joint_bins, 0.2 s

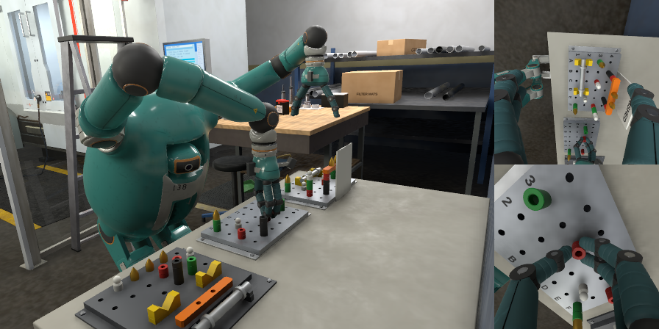R joints 136 50 -110 105 112 -64 104, 469 -67 34, 1 -1 -100, 86 -51 1, 7, tips 0 -13 145, 12 11 146, -12 12 147. L joints 137 97 -86 109 -63 104 43, 417 333 226, 0 0 -100, 100 -1 0, 126, tips 0 75 145, 12 -74 147, -12 -74 147. Torso joints 407. Base. Camera 908 -757 390, -56 78 -27, 82 57 -4

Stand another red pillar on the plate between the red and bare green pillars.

128 127 128 126 129 126 127 0 128 128 128 128 128 128 128 128 128 128 128 128 128 128 128 128 255 128 128 128 128 128 128 128 128 128 128 128 128 128
